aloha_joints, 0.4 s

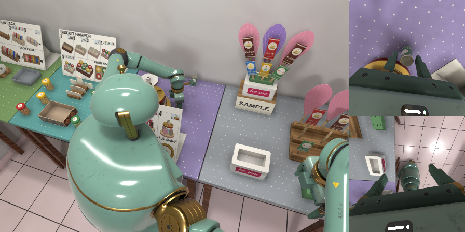R joints 143 69 -110 108 -118 133 -155, 412 -371 378, 0 0 -100, -58 -82 0, 110. L joints 93 64 -110 104 -122 78 -3, 449 353 56, 0 0 -100, -40 -91 0, 47. Torso joints 295. Base. Camera 16 -371 1049, 29 53 -79, 83 -55 -6
[1.618, 1.110, -1.917, 1.815, -2.125, 1.365, -0.052, 0.42, 2.497, 1.207, -1.927, 1.892, -2.062, 2.329, -2.702, 1.00, 0.295, 0.000, 0.000, 0.000]

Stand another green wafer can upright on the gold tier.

[1.618, 1.107, -1.917, 1.812, -2.125, 1.365, -0.052, 0.18, 2.497, 1.207, -1.927, 1.892, -2.062, 2.328, -2.702, 1.00, 0.295, 0.000, 0.000, 0.000]
